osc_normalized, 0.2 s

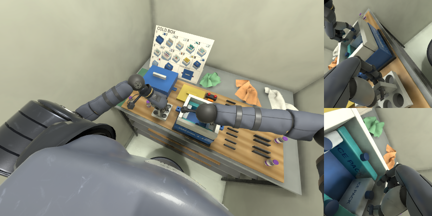R 454 -96 139, 0 -45 -89, 100 1 0, 28, tips 15 17 125, 15 77 126, 6 44 74, -10 40 66, -22 39 60. L 390 185 107, 15 1 -99, -5 100 0, 7, tips 15 -35 124, 23 -56 125, 7 -56 125, -10 -40 61, -21 -40 55. Base. Camera 110 31 683, 44 23 -87, 45 -89 0

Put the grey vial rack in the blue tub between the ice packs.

[0.033, -0.035, 0.185, 0.073, 0.005, 0.115, 0.42, 0.000, 0.000, 0.000, 0.000, 0.000, 0.000, 0.000, 0.000, 0.000, 0.000, 0.000, 0.000, 0.000, 0.000, 0.000, 0.000, -0.003, 0.224, 0.010, 0.024, 0.178, 1.00, 0.000, 0.000, 0.000, 0.000, 0.000, 0.000, -0.001, 0.006, -0.003, 0.000, 0.000, -0.010, -0.001, -0.004, -0.006, 0.000, 0.000, 0.000]
